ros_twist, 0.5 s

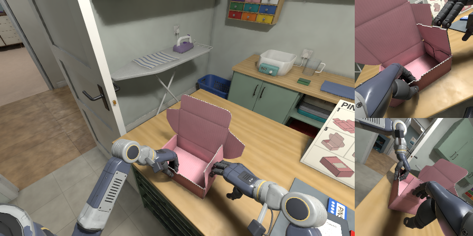R 422 -54 958, 24 30 -92, 57 73 38, 67, tips 15 5 124, 21 86 125, 4 89 126, -12 89 121, -28 92 108. L 456 125 901, -10 -26 -96, -87 49 -4, 0, tips 15 -42 124, 20 -54 125, 4 -53 125, -12 -52 119, -28 -50 109. Base. Head 14 40. Camera 113 21 1488, 74 18 -65, 24 -97 0

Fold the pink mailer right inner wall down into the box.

right_twist: {linear: {x: 0.048, y: 0.063, z: -0.015}, angular: {x: -0.17, y: 0.11, z: 0.33}}
right_gripper: {position: 0.057}
right_thumb: {thumb_x: 0.000, thumb_y: 0.019, thumb_z: 0.000}
right_index: {index_x: 0.000, index_y: -0.016, index_z: 0.000}
right_middle: {middle_x: 0.000, middle_y: -0.006, middle_z: -0.001}
right_ring: {ring_x: 0.000, ring_y: -0.010, ring_z: 0.000}
right_little: {little_x: 0.001, little_y: -0.006, little_z: 0.000}
left_twist: {linear: {x: 0.001, y: 0.000, z: 0.000}, angular: {x: 0.00, y: 0.00, z: 0.00}}
left_gripper: {position: 0.000}
left_thumb: {thumb_x: 0.000, thumb_y: 0.000, thumb_z: 0.000}
left_index: {index_x: 0.000, index_y: 0.000, index_z: 0.000}
left_middle: {middle_x: 0.000, middle_y: 0.000, middle_z: 0.000}
left_ring: {ring_x: 0.000, ring_y: 0.000, ring_z: 0.000}
left_little: {little_x: 0.000, little_y: 0.000, little_z: 0.000}
cmd_vel: {linear: {x: 0.000, y: 0.000}, angular: {z: 0.000}}
head: {pan: 0.00, tilt: 0.00}
